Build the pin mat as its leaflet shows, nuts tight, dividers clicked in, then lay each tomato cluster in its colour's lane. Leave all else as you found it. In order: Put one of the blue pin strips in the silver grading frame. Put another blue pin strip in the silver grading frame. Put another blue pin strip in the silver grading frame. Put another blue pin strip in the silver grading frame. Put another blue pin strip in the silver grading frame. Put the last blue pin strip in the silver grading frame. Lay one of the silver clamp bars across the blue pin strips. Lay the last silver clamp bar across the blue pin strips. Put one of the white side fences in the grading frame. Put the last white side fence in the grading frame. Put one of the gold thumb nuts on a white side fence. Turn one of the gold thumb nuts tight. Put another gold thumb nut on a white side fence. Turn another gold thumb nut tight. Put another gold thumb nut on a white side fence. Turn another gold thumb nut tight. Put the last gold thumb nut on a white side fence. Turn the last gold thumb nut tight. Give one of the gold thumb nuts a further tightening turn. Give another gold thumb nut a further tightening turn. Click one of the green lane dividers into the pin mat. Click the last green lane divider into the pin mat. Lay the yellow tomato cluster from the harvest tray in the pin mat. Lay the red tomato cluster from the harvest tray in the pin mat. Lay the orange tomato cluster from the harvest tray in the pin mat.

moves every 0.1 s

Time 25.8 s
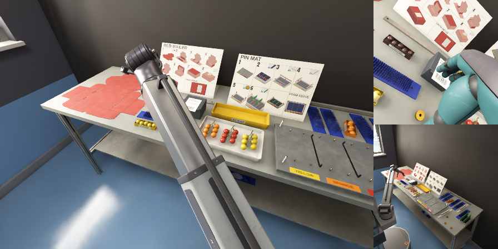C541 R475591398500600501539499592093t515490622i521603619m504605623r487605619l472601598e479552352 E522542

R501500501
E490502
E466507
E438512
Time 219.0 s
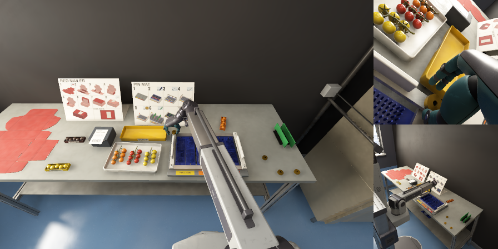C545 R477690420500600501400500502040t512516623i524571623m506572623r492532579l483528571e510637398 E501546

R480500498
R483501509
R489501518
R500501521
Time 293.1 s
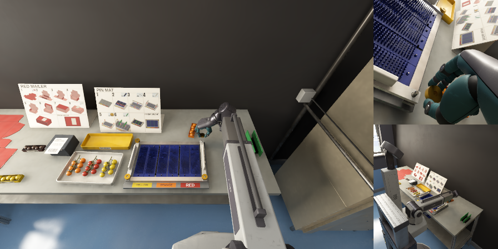C545 R525684409500600500402500519020t516531621i523565622m506567622r492528570l483529563e551632383 E501546

R500502501
hold
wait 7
R501499501
hold
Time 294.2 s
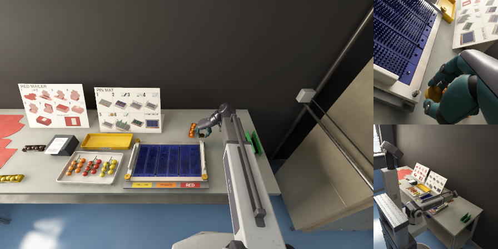C545 R525684409500600501402500519020t516531621i523565622m506567622r492528570l483529563e551632383 E501546

hold
hold
R500502492
R499504485
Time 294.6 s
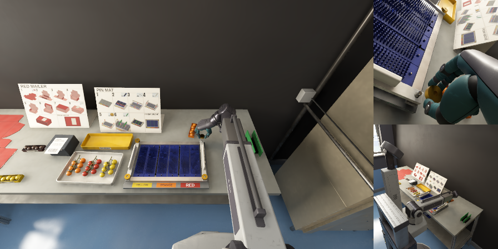C545 R525685407500600501402500519020t516531621i523565622m506567622r492528570l483529563e551632382 E501546

R499505487
R500506493
R501505497
R501503499499500501500
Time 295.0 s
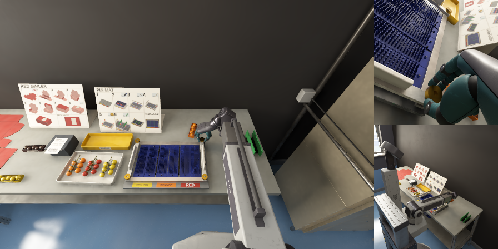C545 R524687404500600501402500519020t516531621i523565622m506567622r492528570l483529563e551634378 E501546

R500502501
hold
R501501501
hold
R501502500
